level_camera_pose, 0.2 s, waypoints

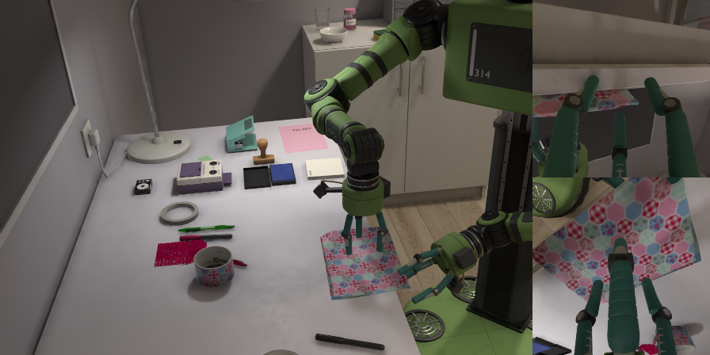R 150 746 1043, 0 100 0, 7 0 -100, 62. L 228 797 964, -89 26 -38, 46 48 -74, 61. Camera 801, -4 48 88, 100 7 0
R538686511500600500507500400062 L557699491411526462546548426061

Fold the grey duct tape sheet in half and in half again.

R537686512501600498502498400062
